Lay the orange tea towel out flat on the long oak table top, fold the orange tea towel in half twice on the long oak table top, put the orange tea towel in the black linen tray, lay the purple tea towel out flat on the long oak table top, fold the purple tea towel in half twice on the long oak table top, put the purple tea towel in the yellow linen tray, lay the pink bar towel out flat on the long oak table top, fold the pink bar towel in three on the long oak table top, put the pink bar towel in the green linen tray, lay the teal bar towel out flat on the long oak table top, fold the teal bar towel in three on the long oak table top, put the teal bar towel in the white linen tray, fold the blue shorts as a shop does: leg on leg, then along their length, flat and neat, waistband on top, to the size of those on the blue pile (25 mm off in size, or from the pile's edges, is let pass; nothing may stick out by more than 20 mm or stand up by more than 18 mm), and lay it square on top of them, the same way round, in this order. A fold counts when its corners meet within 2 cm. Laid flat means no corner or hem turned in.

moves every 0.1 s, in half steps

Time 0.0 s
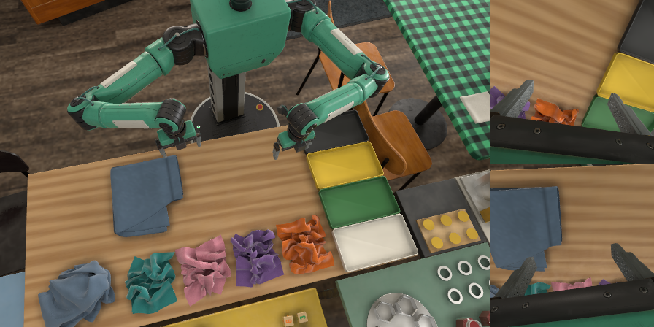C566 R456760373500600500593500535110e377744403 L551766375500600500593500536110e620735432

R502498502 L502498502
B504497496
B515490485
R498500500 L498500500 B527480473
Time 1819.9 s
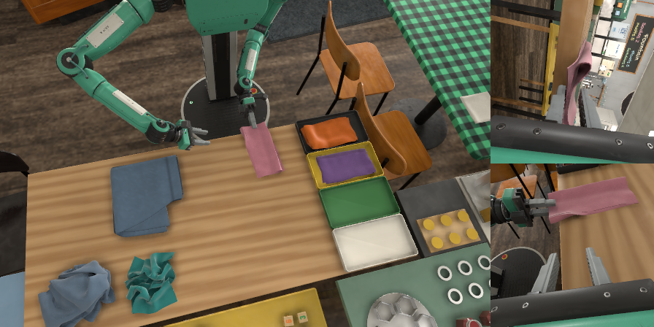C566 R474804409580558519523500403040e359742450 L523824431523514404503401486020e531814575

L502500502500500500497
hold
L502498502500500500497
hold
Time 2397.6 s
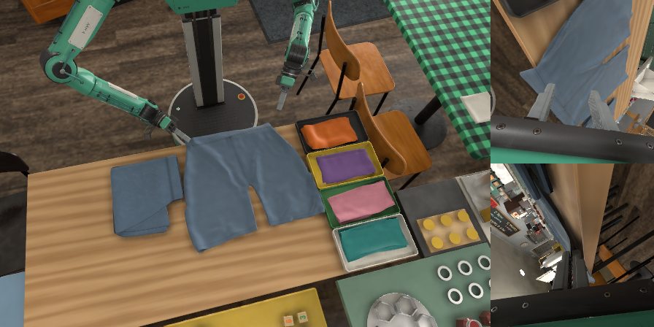C566 R453820414581530450491592539003e352730438 L547787435478575437478433429050e578768558

L493428453523478494500e481534369
L495428453523478494500e484522360
L494430455525478494500e482510354
L492430455525478494500e479500351
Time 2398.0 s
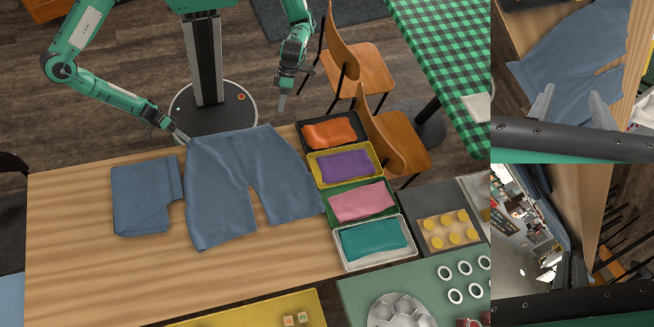C566 R453820414581530450491592539003e352730439 L545772425491585448489447416050e574773530

L492428455523476494500e475488351
L490434463518474500500e476482373
L484442474513470507500e490476401
L484448478511468511500e510464417
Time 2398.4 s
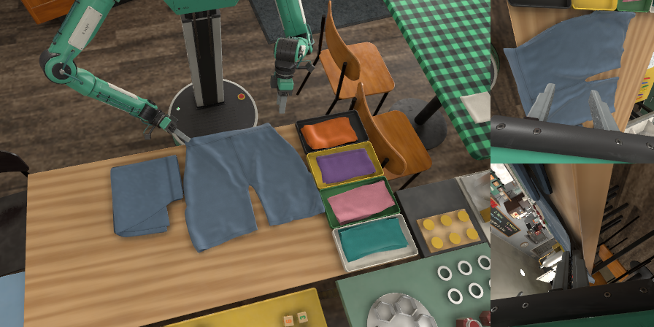C566 R453820414581530450491592539003e352730439 L543758416500592460507460409050e570769503

L482448478509468513500e552438421
L484450476509468513500e580418423
L486450479511468513500e578410427
L486450481511468513500e561412434
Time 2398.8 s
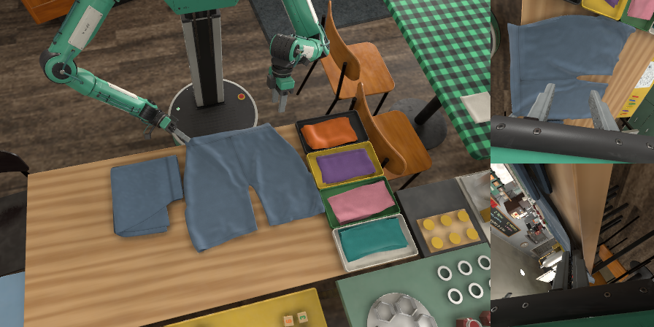C566 R453820414581530450491592539003e352730439 L539748411501594467532468411050e583754486

L484448480509468515500e544416438
L484446480509468515500e532422443
L484448480511468515500e521426446
L482450480511468513500e511430449
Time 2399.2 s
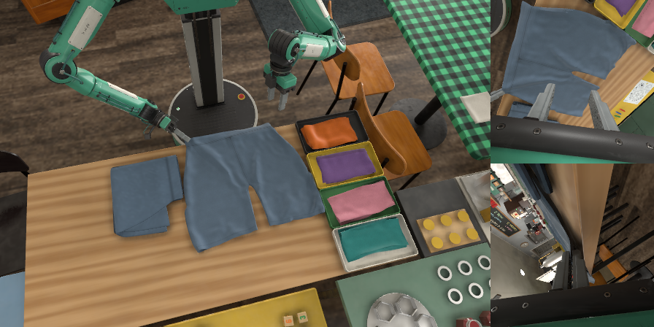C566 R453820414581530450491592539003e352730439 L535737406499596474556479420050e590737474

L482450478509468513500e505438454
L487464487505478509500e501460470
L494486497e499484488
hold
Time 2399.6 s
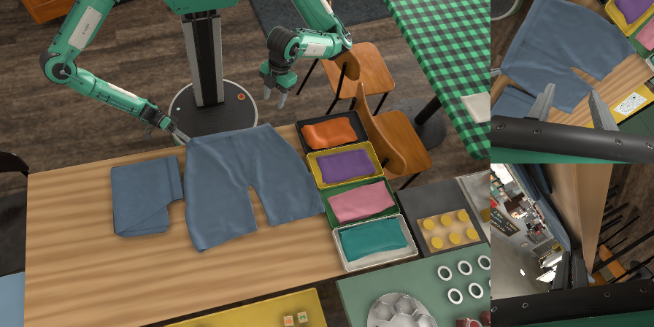C566 R453820414581530450491592539003e352730439 L532730402497597478569486429050e591728467

L502498502500500502500
hold
hold
L500502502
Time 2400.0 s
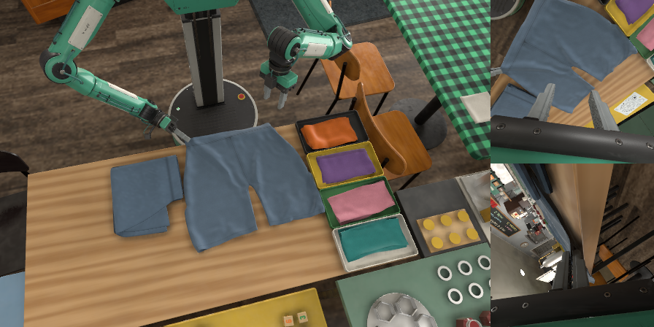C566 R453820414581530450491592539003e352730439 L533730402496597478569487429050e591728467

R500496502e496504500 L500506504e500508500
Re490506501 L502514504e500516498
Re488510501 L502520502e500522498
Re486510499 L502526502e500528498
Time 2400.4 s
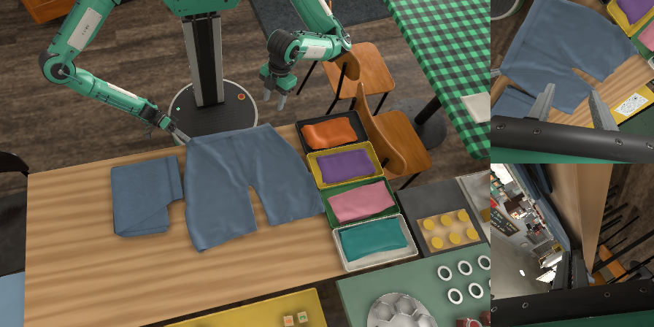C566 R453820414581530450491592539003e350731439 L533733402496597478569486429050e591731467

Re486512501 L500530502e498532498
Re484514500 L500534502e498536500
Re484514502 L500536502e500538500
Re484516502 L502540504e500540500
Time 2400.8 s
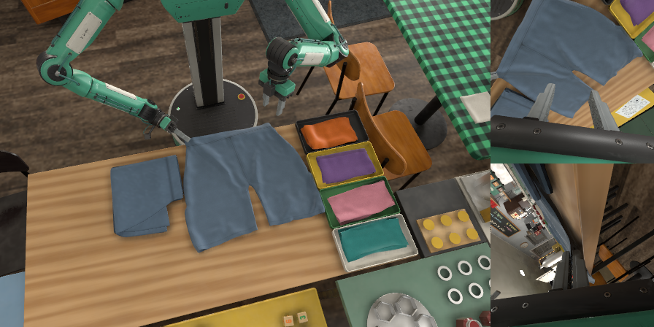C566 R453820414581530450491591539003e347734439 L533741402496597478569486429050e591739467

Re484516502 L502540504e500540500
R502498502500500500500e484518502 L502538502e500540500
Re483518504 L500536502e498538498
Re485518505 L500532502e498536496
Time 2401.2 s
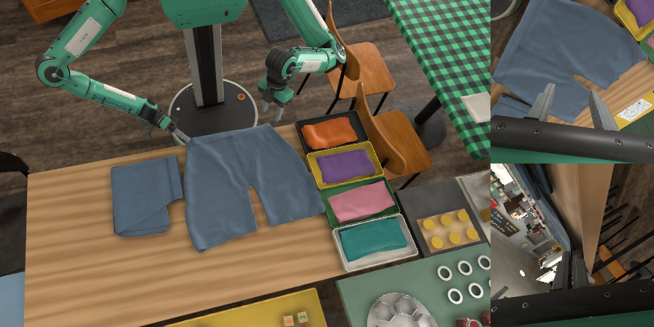C566 R453820414581530450491591539003e343737440 L533750402496597478569486429050e591748468

R500498502e488514503 L500526504e498530496
Re492512501 L502520504e500524498
L502512502e500516500
R500500502 L502506502
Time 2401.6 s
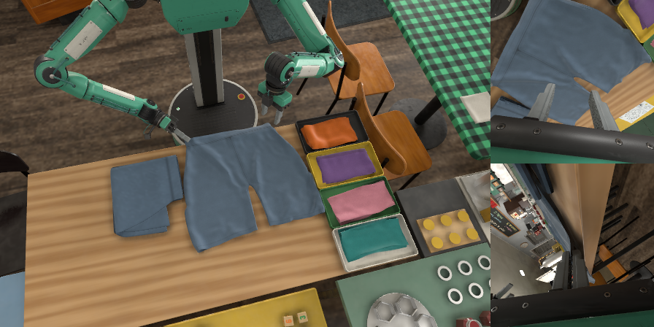C566 R453820414581530450490591539003e340740441 L533754402496597478569486429050e591753467

hold
hold
hold
R502500504
R508500505 B501499498
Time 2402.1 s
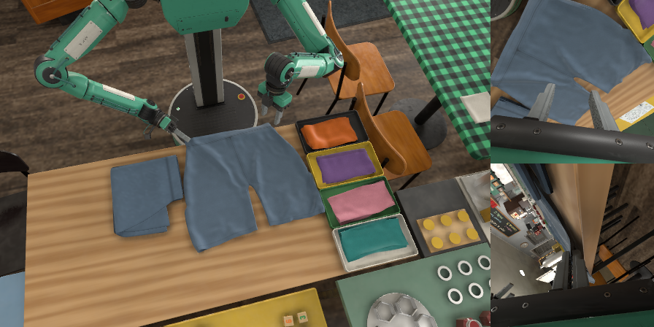C566 R453820414581530450491591539003e341740441 L533755402496597478569486429050e591753467

R513498507500498500500 B503498495
R517498510500496500500 B504496492
R523500512500496500500 B505495490
R528500517500496500500 B506494489
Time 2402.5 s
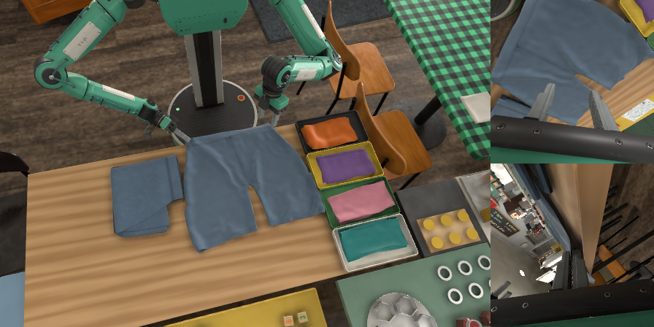C566 R453820414581530450490591539003e339741441 L529755399496597478567486427050e588753463

R534498519498494500500 B508493486
R538498520498494500500 B509492484
R542498520500492500500 B509492482
R546498523500492500500 B510491481
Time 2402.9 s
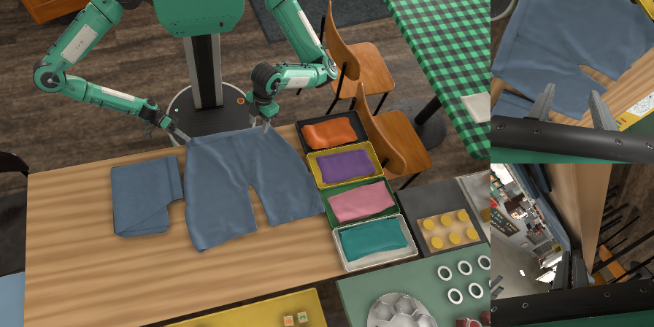C566 R453820415581530450491591539003e337745440 L520755392495597478564486424050e583753453

R548496525500492500500e533516475 B511490480
R550498527500492500500 B512489479
R552498527500490500500 B512489477
R551500529500490500500 B512489477
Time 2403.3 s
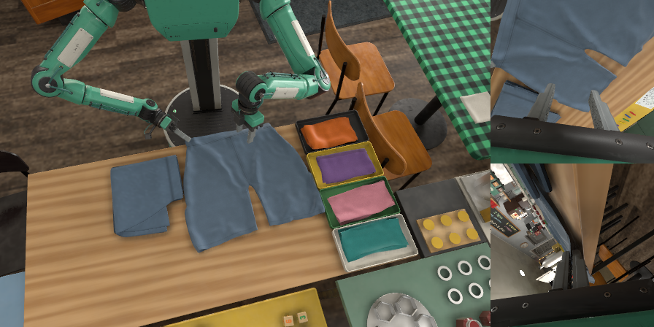C566 R453820414581530450491591539003e334748437 L508755383494597479559486420050e574753440

R553498529498492500500 B512489477
R554498527498492500500 B512489478
R552498527500490500500 B512489478
R550498525500490500500 B511489479
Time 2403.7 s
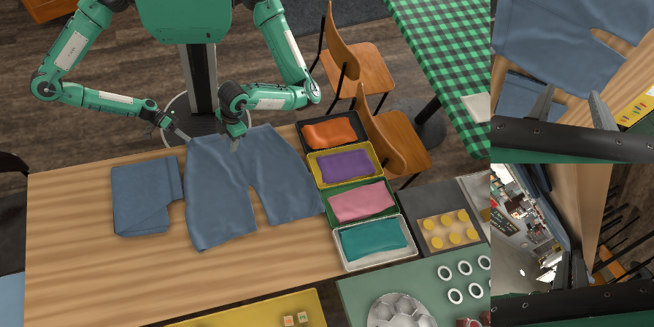C566 R453820415581530450491592539003e331753436 L494755375492597479554486417050e563753427

R546498525500492500500 B511490480
R544498524500494500500 B510491481
R542498522500494500500e534510477 B509491482
R538498520500494500500 B508492484
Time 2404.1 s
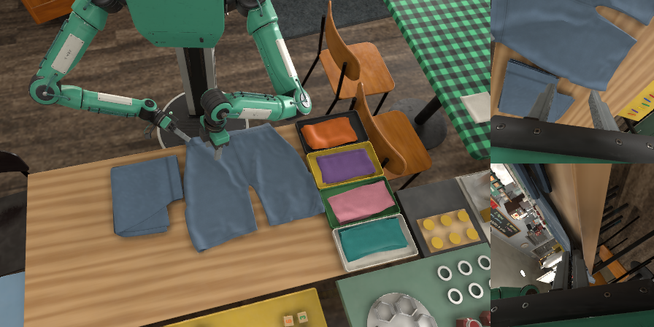C566 R453820415581530449491591539003e329756434 L481755369491597480549486414050e554753416

R530498517500494500500 B508493486
R527498515500496500500 B507494488
R523498512498496500500 B505495490
R517498510 B504497493
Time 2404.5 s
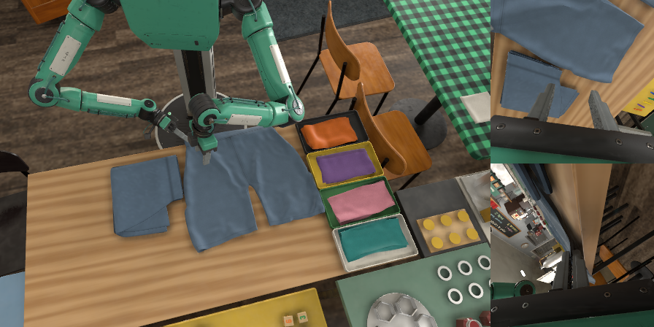C566 R453820414581530449491592539003e328758433 L473755365490597480545486412050e548753410

R509498507500498500500 B503498496
R506498505
hold
hold
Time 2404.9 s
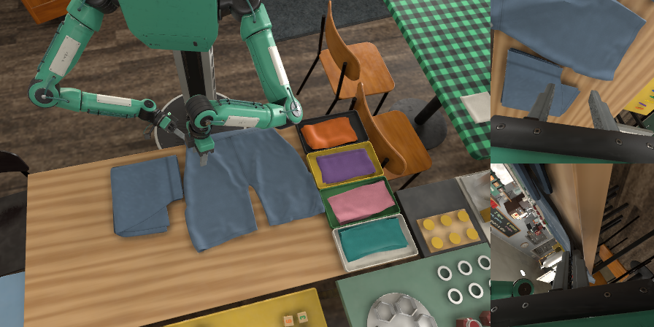C566 R453820414581530450491591539003e328758433 L472755364490597480545486412050e546753408

hold
hold
L498512480500486502506e509484495
R500498502 L498526458502472502500e515468489
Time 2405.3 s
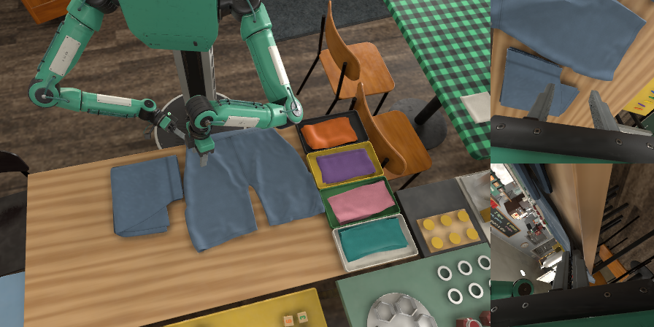C566 R453820414581530450491591539003e328758433 L471756362490597480548487413056e547752408

L499532448502466502500e513462487
L499530448502466504500e510460485
L499528448500464504500e506460484
L499528448500464504500e493474485
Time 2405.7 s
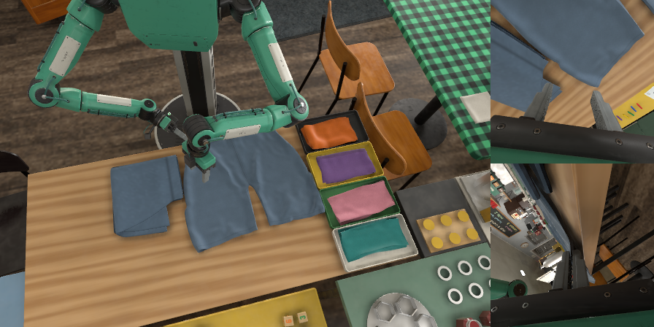C566 R453820414581530450491591539003e328758433 L471763350494598479569489429056e549744405

L497528449502466504500e479494488
L495530449502466504500e469506489
L497530451500466504500
L497532451500466504500
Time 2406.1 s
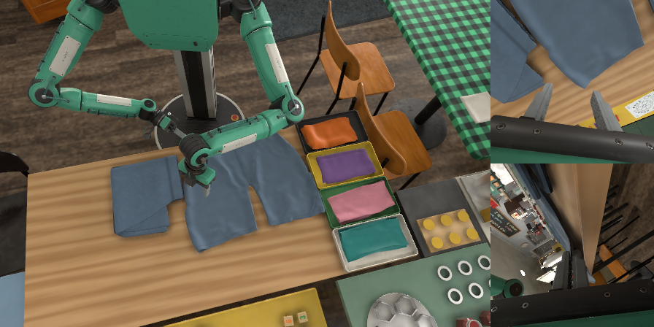C566 R453820414581530449491591539003e328758433 L470770339497598479585492449056e544743403

L497530451500466504500
L497530449502466502500
L499530448500466502500
L497528445500466504500
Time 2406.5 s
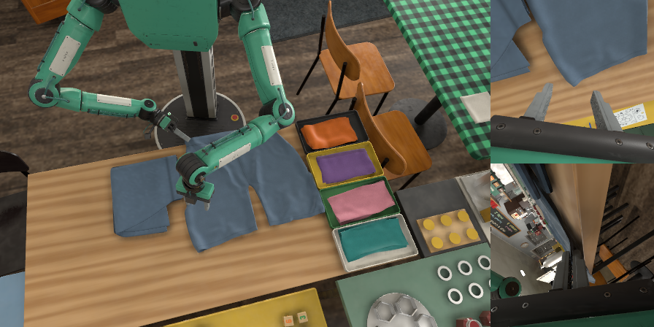C566 R453820414581530449491591539003e328758433 L470777327500598480596494472056e536745401

L497528447500466504500
L497528449500466502500
L497528449500466502500
L497528447500466504500
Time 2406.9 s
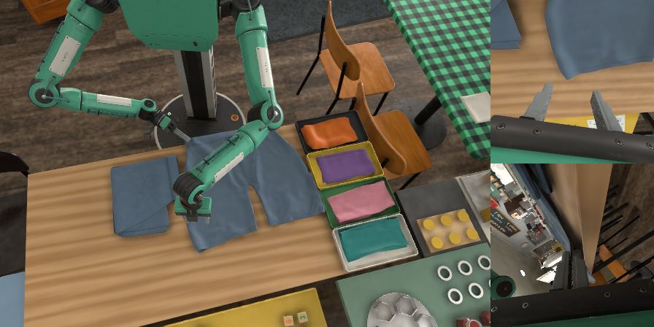C566 R453820415581530449491591539003e328758433 L469784316503598481600497497056e526744398

L497528449500466504500
L499528450500466504500
L497528447500466504500
L497526451500468502500
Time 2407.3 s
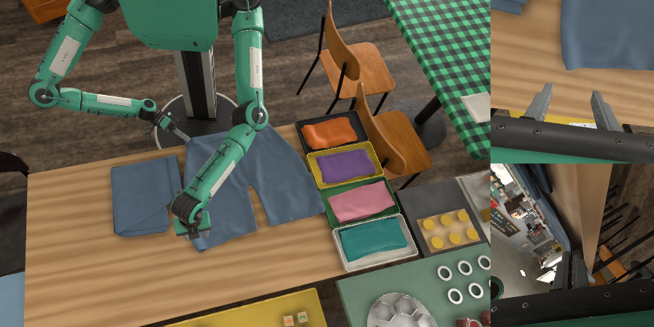C566 R453820414581530449491591539003e328758433 L469791304504598483597499523056e512740395

L497516474500480502500
hold
L504496502
hold
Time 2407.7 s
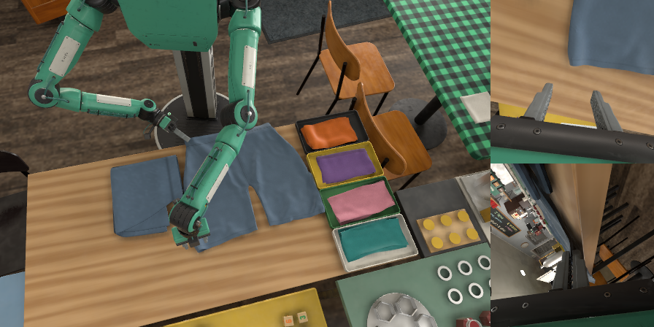C566 R453820415581530450491591539003e328758433 L468793300505599484595500531056e505737394

hold
hold
L501524508500500500506
L501552512
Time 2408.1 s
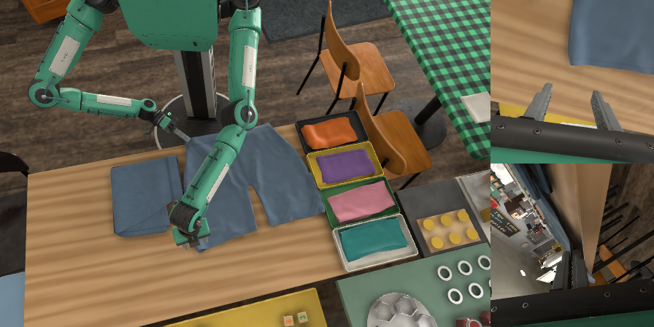C566 R453820415581530450491591539003e328758433 L468795300505599484595500531062e505738394

L501566514
L501560512
L501560514
L501556514
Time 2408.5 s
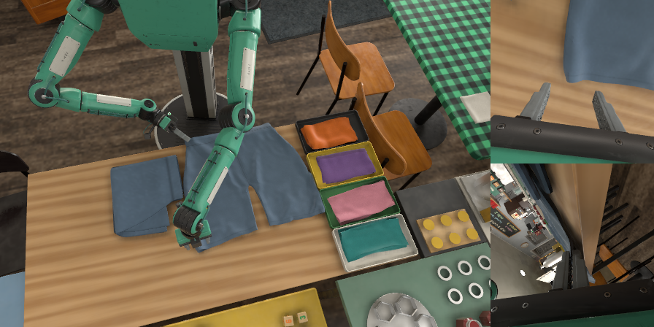C566 R453820414581530450491591539003e328758433 L468809302505599484595500531062e503743397

L503536512
hold
hold
hold
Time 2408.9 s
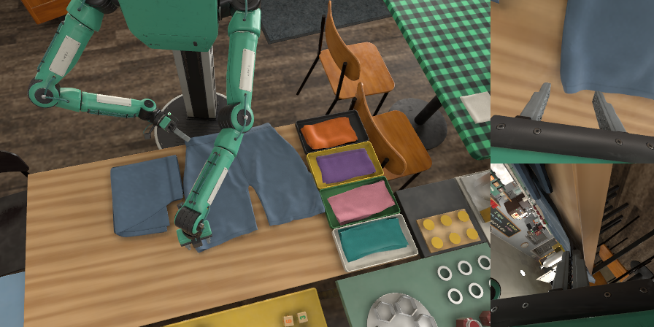C566 R453820415581530450491591539003e328758433 L468814303505599484595500531062e502746397

hold
hold
L500496504
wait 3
L501510506
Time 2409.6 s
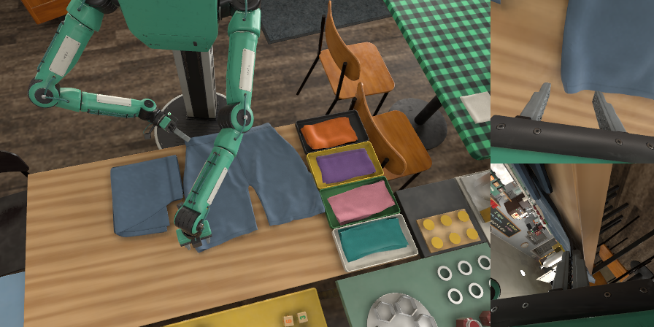C566 R453820415581530450491591539003e328758433 L468814303505599484595500531062e502745397

L499524506
L499530506
L498526504
L500528504
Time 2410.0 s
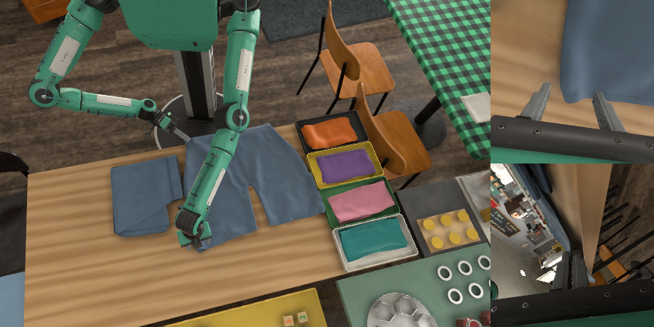C566 R453820415581530450491591539003e328758433 L468820304505599484595500531062e497745398

L499526506
L501514506
hold
hold
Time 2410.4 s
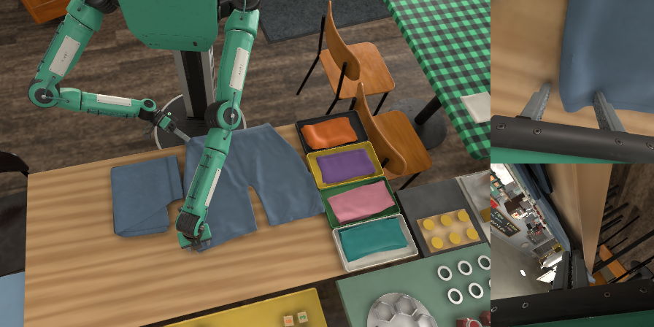C566 R453820415581530450491591539003e328758433 L467824303505599484595500531062e491743398

hold
hold
L501498508500500500497
hold
L501496508498500500497
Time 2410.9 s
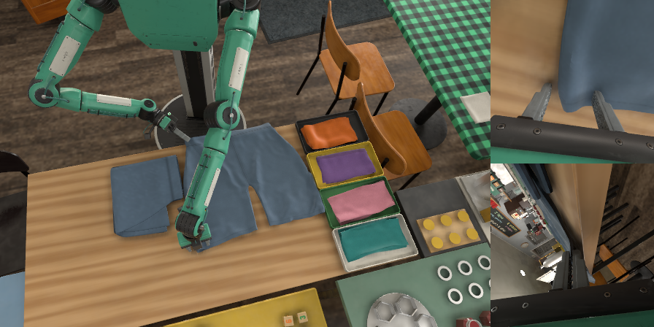C566 R453820415581530450491591539003e328758433 L467824303505599484595500531059e490742398

L503496506
L505498507500500500497
hold
L501496506500500502497
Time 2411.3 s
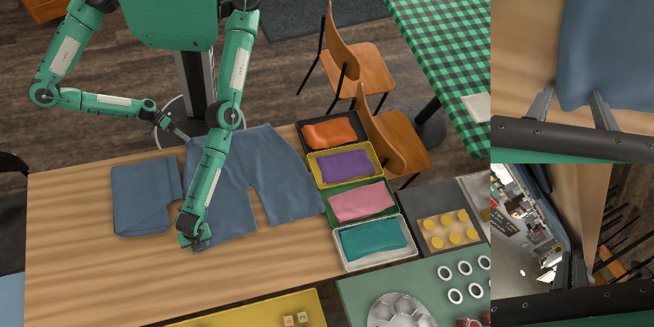C566 R453820415581530449491591539003e328758433 L467824303506599484595499531053e491743398

hold
L503498506500500500497
hold
L499496508500500500497
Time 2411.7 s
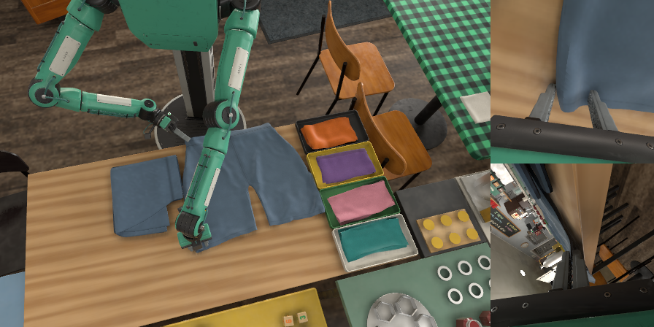C566 R453820415581530449491591539003e328758433 L467824303506599484595500531047e489742398

hold
L503496506498500502497
hold
L505498509500500500497
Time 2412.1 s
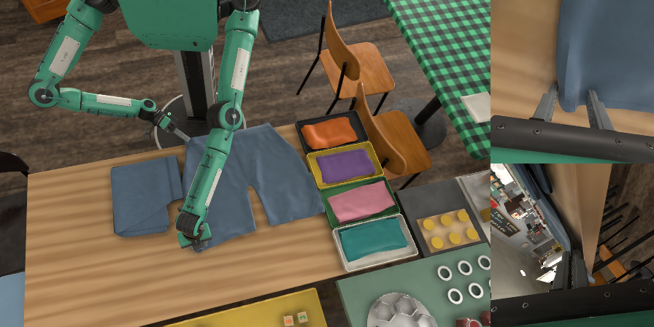C566 R453820415581530450491591539003e328758433 L467824303505598484595500531041e493744398

hold
L499498506500500500497
L501498506
L501496508500500500497
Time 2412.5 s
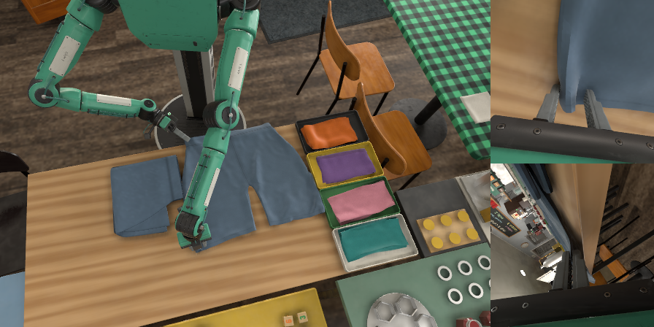C566 R453820415581530449491591539003e328758433 L467824303506599484595500531035e490742398

hold
L503498506498500500497
hold
L503498508500500502497
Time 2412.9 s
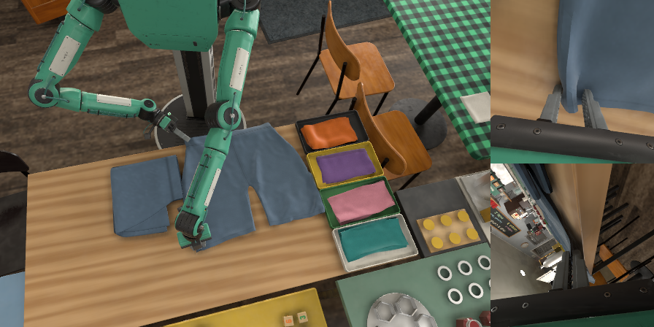C566 R453820415581530450491591539003e328758433 L467824303506598484595499531030e491743398

hold
L501498506500500500497
hold
L501496506500500500497
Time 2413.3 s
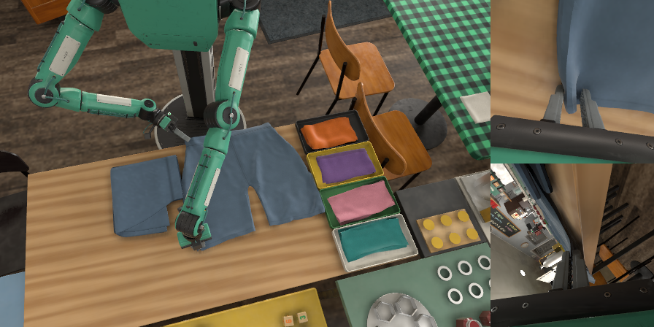C566 R453820415581530449491591539003e328758433 L467824303506599484595500531024e490742398

hold
L501498506498500502497
hold
L505498509500500500497
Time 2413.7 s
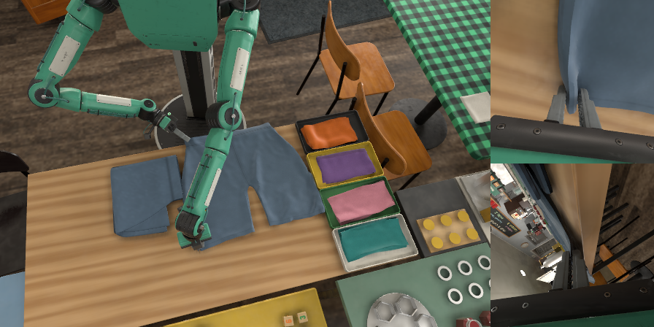C566 R453820415581530450491591539003e328758433 L467824303505598483595500531018e492744398

hold
L501498506500500500497
hold
L501496506500500500497
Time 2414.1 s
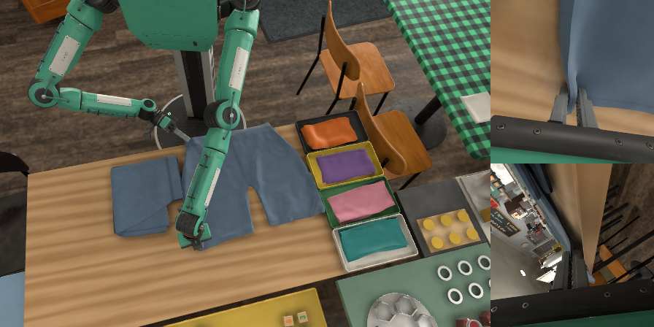C566 R453820415581530449491591539003e328758433 L467824303506599484595500531013e490742398

hold
L501498506498500500497
hold
L505498509500500502497
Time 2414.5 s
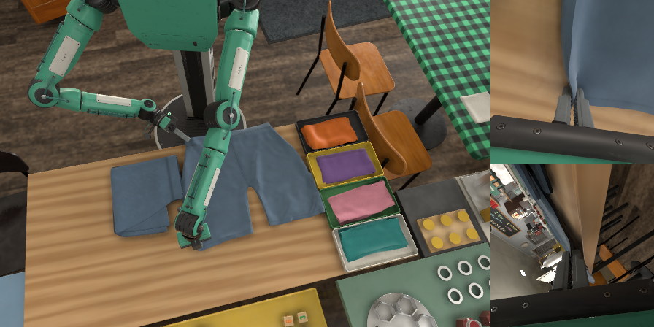C566 R453820415581530449491591539003e328758433 L467824303506598483595500532005e491743398

hold
hold
hold
hold
L503498506500500500504
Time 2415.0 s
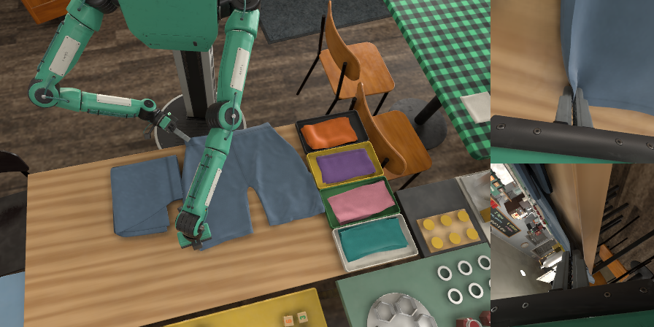C566 R453820415581530449491591539003e328758433 L467824303505599484595500532003e492743398

hold
hold
hold
hold
R504496502496488504500 L505494509500500498500
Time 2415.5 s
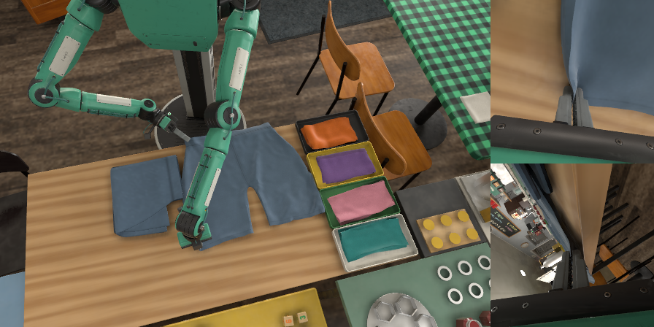C566 R453820415581530449491591539003e328758433 L467824303505599484595500532004e491743398

R506492503493476505500 L507488509500500496500
R508490503491472507500 L509484509499502494500
R508490505491472507500 L511484509499500494500
R510490505491472507500 L511486509500500496500
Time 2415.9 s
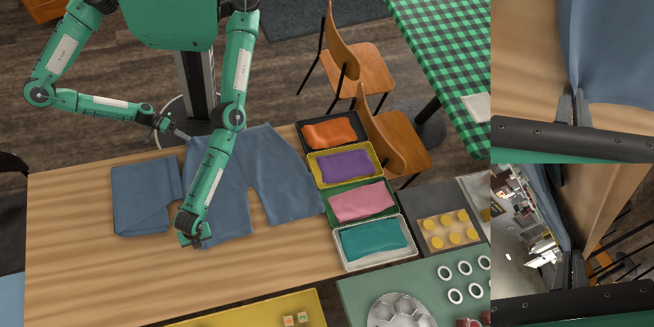C566 R454818415588531463480593531003e327752429 L469822304509598484595496531004e496746398

R508490503491472507500 L509484509500500496500
R508492503493472507500 L507484509501500494500
R508492503493472507500 L507486507501500494500
R506490503491472507500 L509486507501500494500
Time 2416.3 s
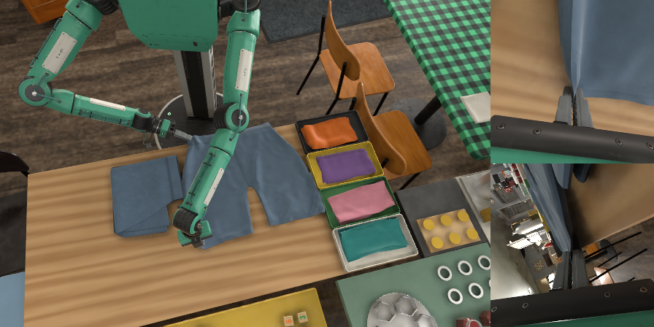C566 R455817415592534480470593521003e327748427 L470819305513598484595493531004e498746398

R506490503491472507500 L509486507501500494500
R508492503491472507500 L509486507
R510492505491472507500 L509484507500500496500
R508492505491472507500 L511486507501500494500
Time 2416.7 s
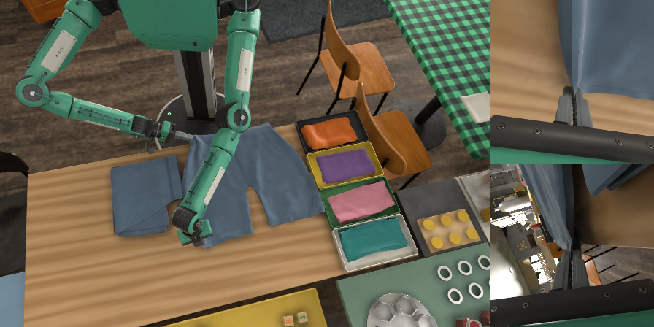C566 R456815415593538497463592508003e332737418 L472817305516597485594489531004e500746398

R506492505491470507500 L509486507501500494500
R504492504491470507500e572420445 L509484507501500494500
R505492507493472509500e564436458 L509484507501500494500
R503492506493472507500e562442466 L507484507501500494500e494488495
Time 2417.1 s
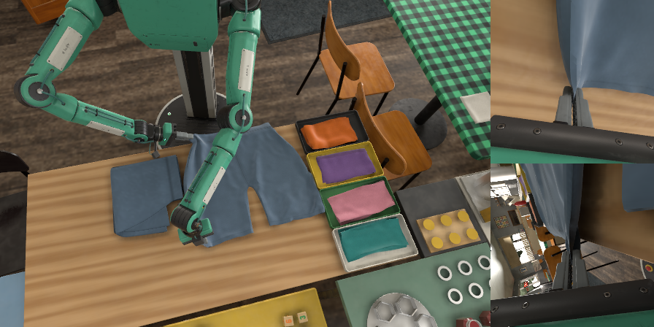C566 R457814415589543514457590494003e346721406 L473814306521597485594485531004e502746398

R504490504491474509500e557448473 L509484507501500494500
R512486505489488513500e523468488 L516474506503500494500
R517484510484502519500e485496505 L521472510503500492500
R519480510484510521500 L523468512503500492500
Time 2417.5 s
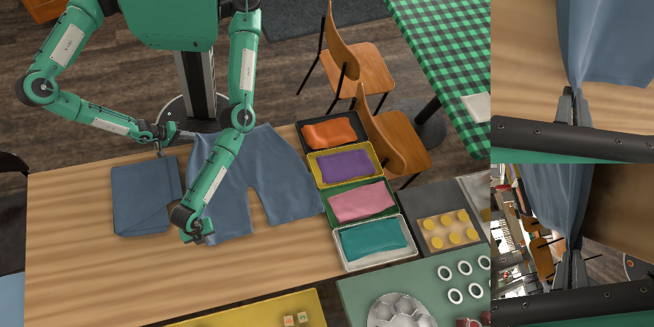C566 R459812416583553518450585482003e349715404 L476810306525596487593480531004e504745397

R519478508484512521500 L523466512503500492500
R519482510484510523500e464554523 L527470513503500490500
R517480508484510523500e472560523 L527470511503500490500
R515480510484510521500e490552517 L527470509503500490500
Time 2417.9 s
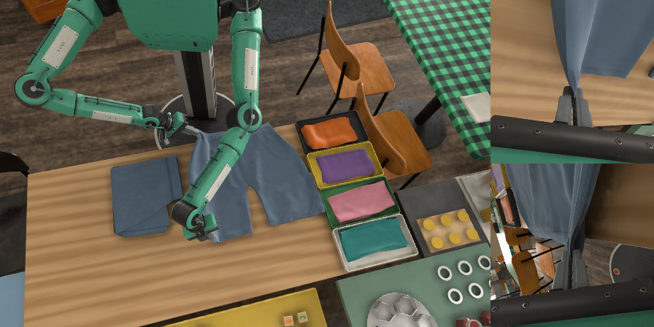C566 R463808417574567505435573477003e341726409 L482804308531594489591473530004e510744396

R517478508482512520500 L525466511503500492500
R521478510482510518500 L531464513
R525478511483508514500 L537462516500500502500
R527476511483508512500 L539460516499500506500
